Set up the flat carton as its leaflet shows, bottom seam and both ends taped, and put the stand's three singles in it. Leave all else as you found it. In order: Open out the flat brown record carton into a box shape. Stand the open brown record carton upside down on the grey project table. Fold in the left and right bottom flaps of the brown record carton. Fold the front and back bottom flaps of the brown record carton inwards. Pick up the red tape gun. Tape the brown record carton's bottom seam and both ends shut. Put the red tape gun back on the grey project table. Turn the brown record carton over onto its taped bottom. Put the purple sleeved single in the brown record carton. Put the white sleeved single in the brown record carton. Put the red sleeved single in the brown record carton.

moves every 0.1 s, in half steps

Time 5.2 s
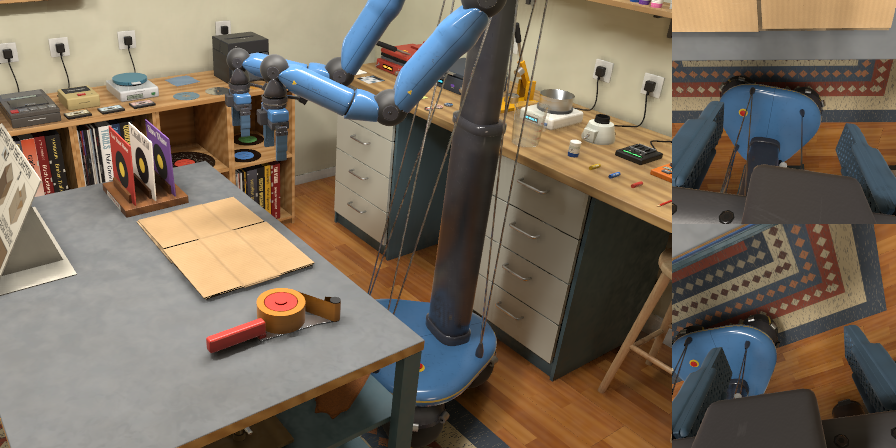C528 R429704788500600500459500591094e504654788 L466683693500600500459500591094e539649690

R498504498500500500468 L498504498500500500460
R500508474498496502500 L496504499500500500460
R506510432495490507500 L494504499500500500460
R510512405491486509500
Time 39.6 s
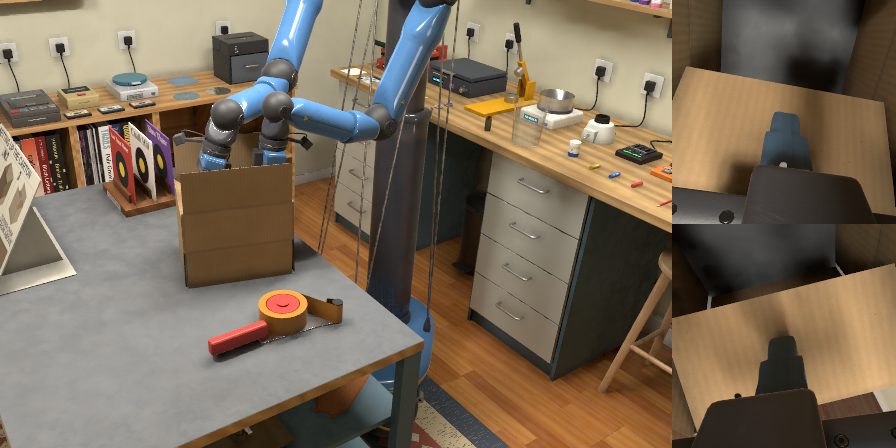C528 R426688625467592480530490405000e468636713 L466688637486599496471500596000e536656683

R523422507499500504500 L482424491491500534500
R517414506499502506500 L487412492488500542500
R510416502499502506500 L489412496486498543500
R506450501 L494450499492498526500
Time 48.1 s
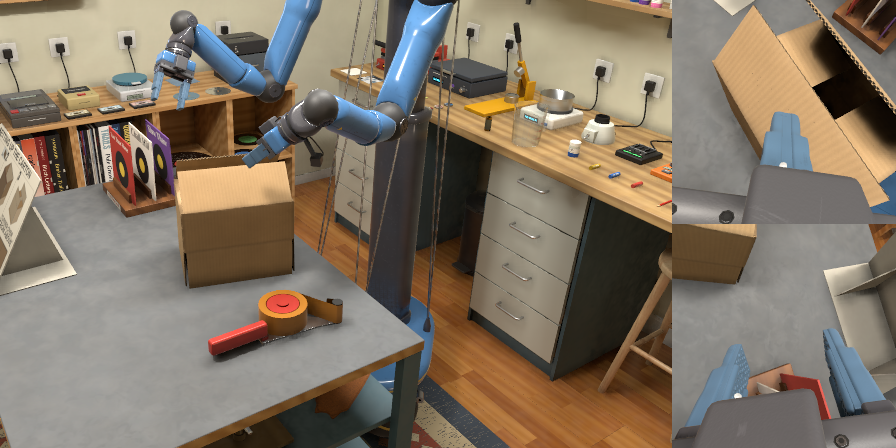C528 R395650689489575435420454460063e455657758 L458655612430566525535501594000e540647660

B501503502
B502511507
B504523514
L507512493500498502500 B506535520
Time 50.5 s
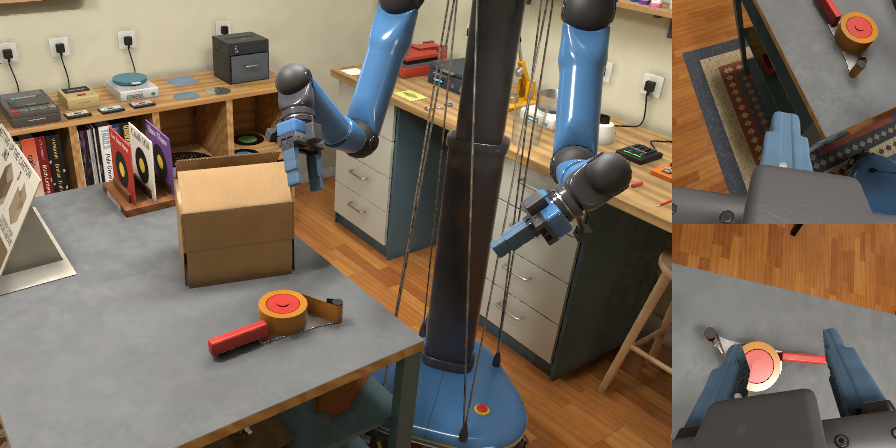C528 R497650566516575436443454431063e522657658 L586656521425566494493501600000e638647601

B529531532
B527530531
B526528529
B523524525
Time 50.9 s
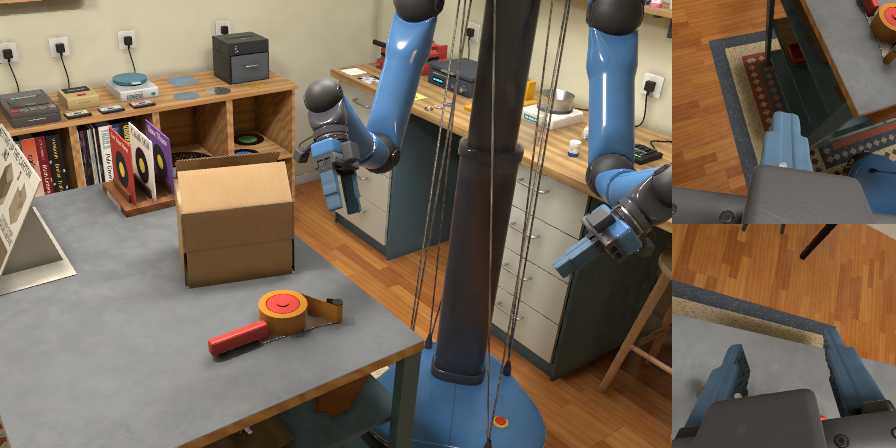C528 R517650543522575438450454427063e534657635 L609655506426566487484502599000e655647589

B518519520
B513514514
B507508508
hold
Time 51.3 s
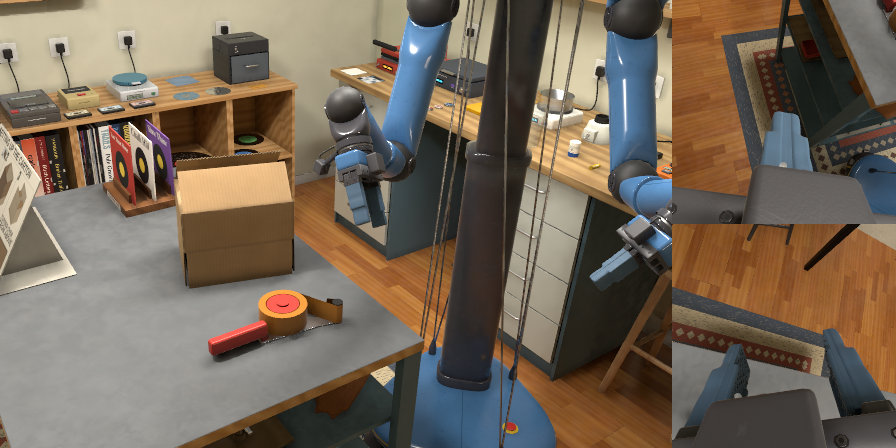C528 R527650533524575439453454425063e541657624 L621656499426566484480501598000e664647584

hold
hold
hold
hold
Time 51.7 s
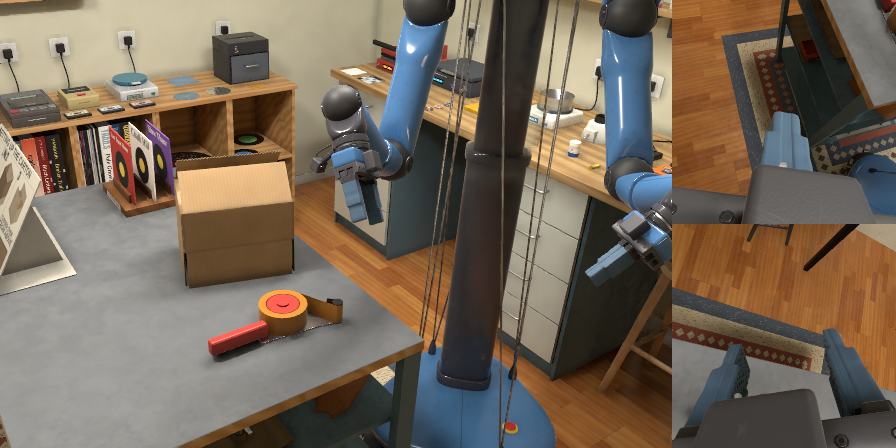C528 R525650534525575439452454425063e541657624 L619655501427566484480502598000e664647584

hold
hold
hold
hold
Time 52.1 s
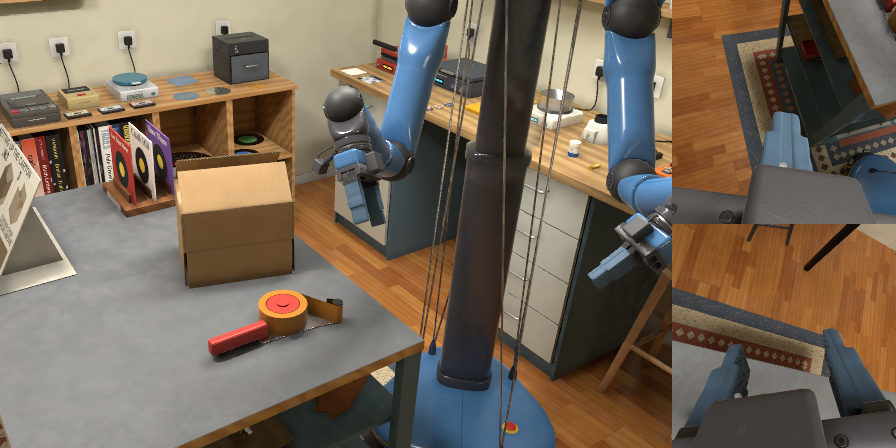C528 R526650534525575439452454425063e541657624 L620656500427566484480502598000e664647584

hold
R500506500 L500506500
R502518498e497514496 L502520498e500514498
R502540500e500532498 L502540500e500532498
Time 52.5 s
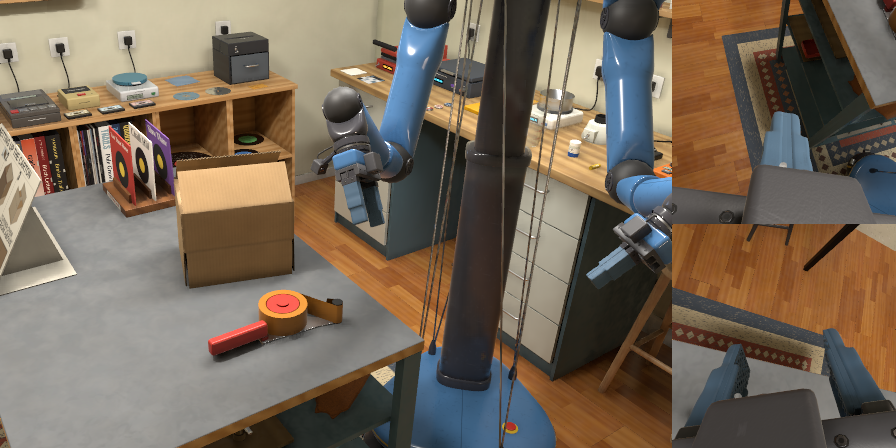C528 R526651534525575439452454425063e541658624 L620657501427566484480502598000e664648584

R500556500e500544502 L500556500e500544502
R500558500e503544504 L500558500e500544502
R500556500e503542504 L498556500e500542502
R500548502e500540500 L500548502e500540500
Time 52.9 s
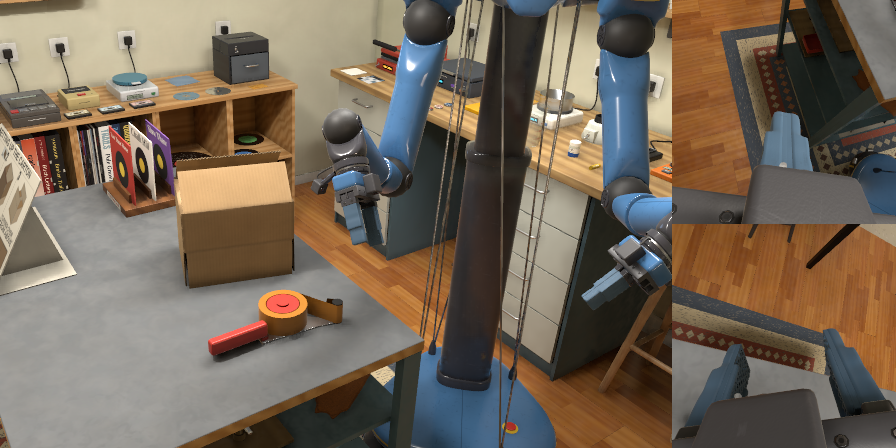C528 R526662534525575439452454425063e542668625 L619668500427566484480502598000e664658585

R500532502e495534493 L500532502e499534496
hold
hold
hold
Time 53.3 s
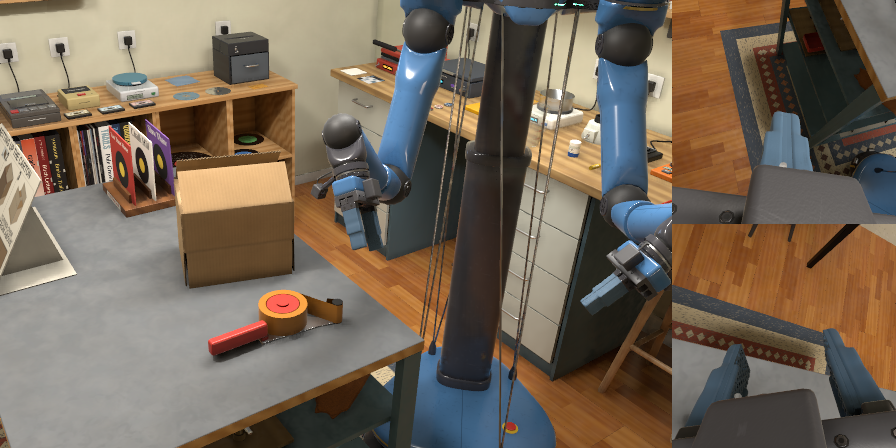C528 R526663534525575439452454425063e541672623 L620669500427566484480502598000e664662584

R500512502
hold
R484524502503496508500
R453550507507486521500
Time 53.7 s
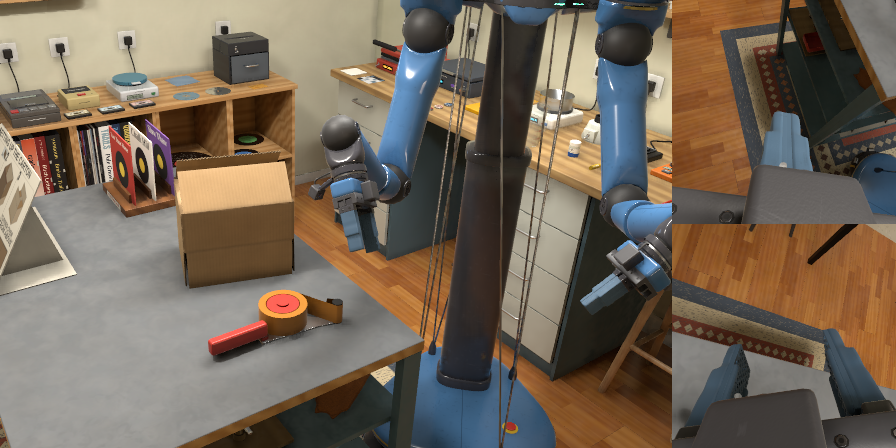C528 R523666534523577441457453423063e541672624 L620669501427566484480502598000e664662584

R429570511513480530500
R421578516515476534500
R422578518517472534500
R424576520519470532500
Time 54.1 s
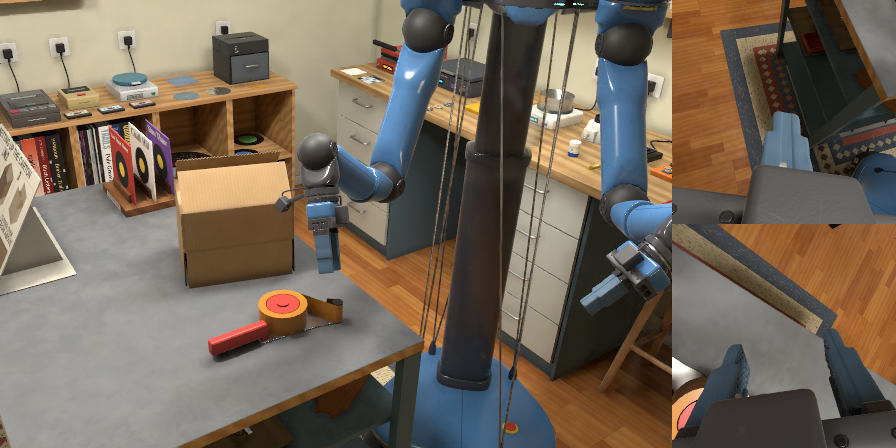C528 R506681538513588454485456412063e537671623 L619669501427566484480502598000e664662584

R426576519521468529500
R426574519522466527500
R426572519524464525500
R426570519523462521500
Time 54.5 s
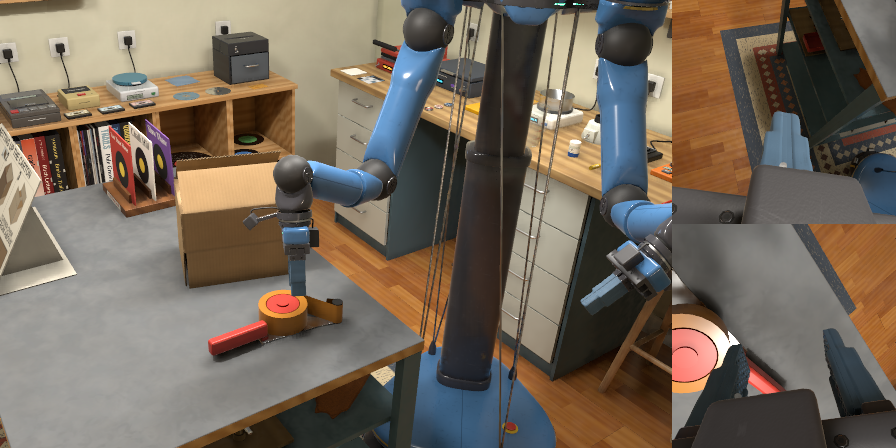C528 R490695542506596472517472406063e532668619 L620669501427566484480502598000e664662584

R430570521525460518500
R432568520525460516500
R432566518526460512500
R432566518526460510500
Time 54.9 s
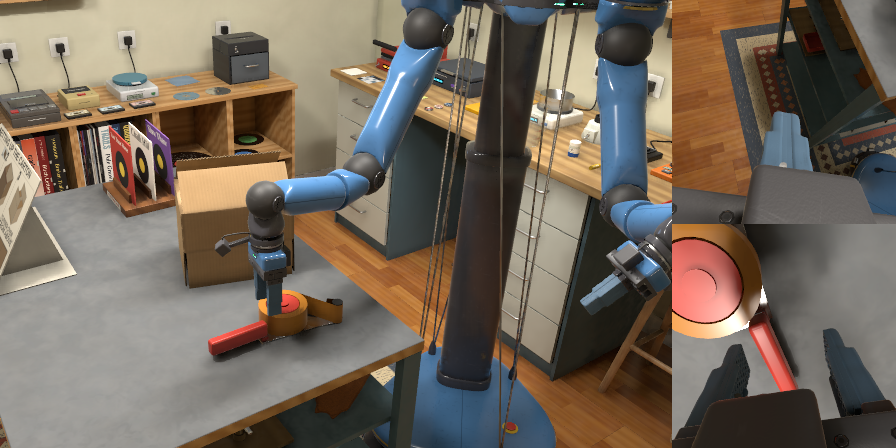C528 R475708546502600493547493412063e525662613 L620669501427566484480502598000e664662584

R446554514521466507500
R473530508
R492512501502496502500
hold
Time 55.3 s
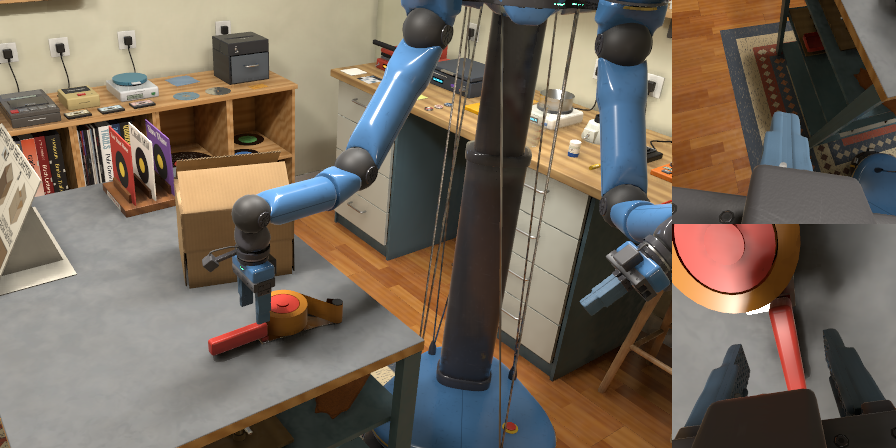C528 R469713548500600500558500418063e520657609 L619670500427566484480502598000e664662584

R502508500
R502524500
R502554500
R502572500
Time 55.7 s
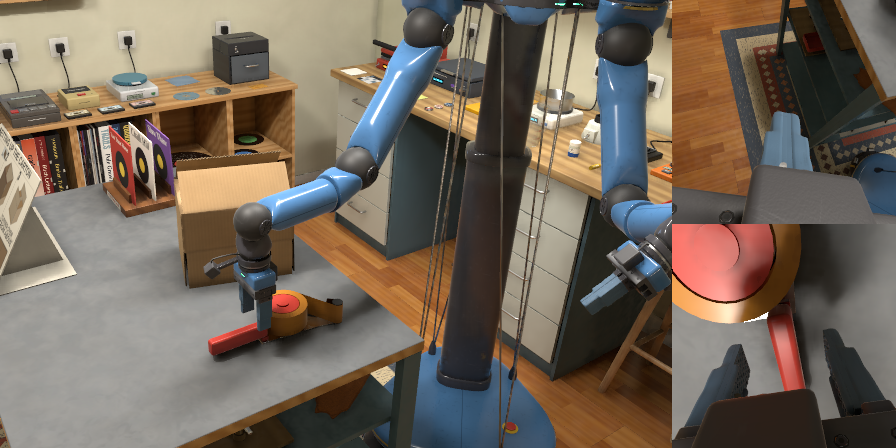C528 R470719548500600500558500418063e520657609 L620669501427566484480502598000e664662584

R502572502
R500564502
R500554502
R500540502
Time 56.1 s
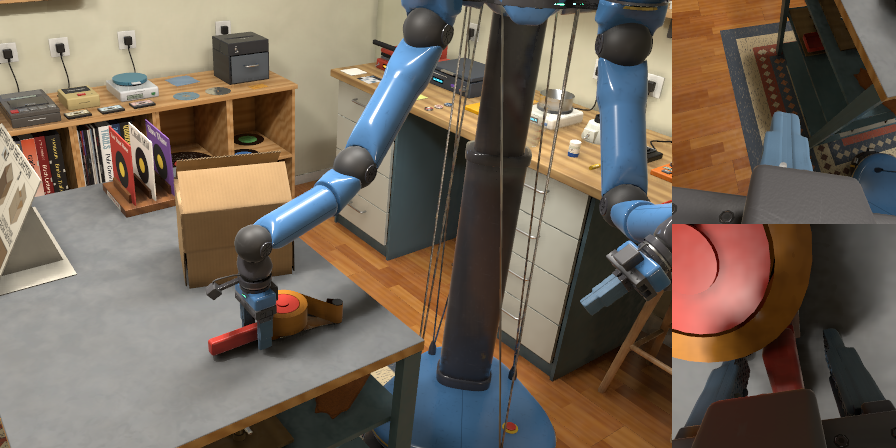C528 R470730548500600501557500418063e519656608 L620669500427566484480502598000e664662584

hold
R500512500
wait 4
R502510500
hold
hold
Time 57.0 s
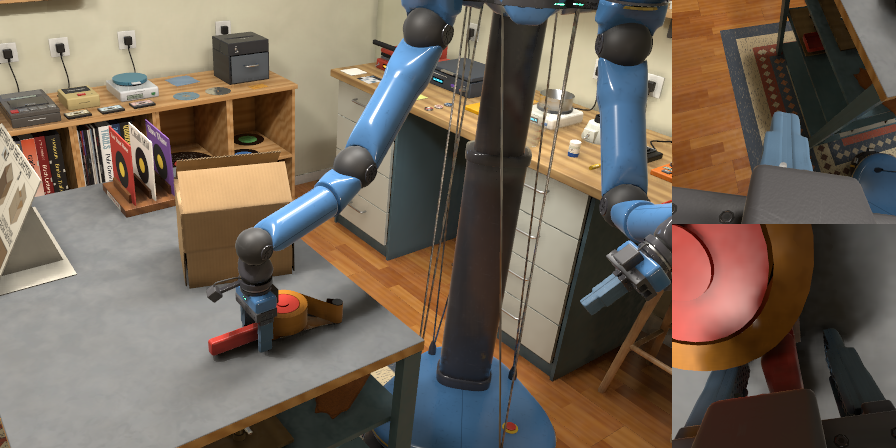C528 R470731548500600500558500418063e519656608 L620669501427566484480502598000e664662584

R502510502498500500460
R502510502498500500460
R500510500500500500460
hold
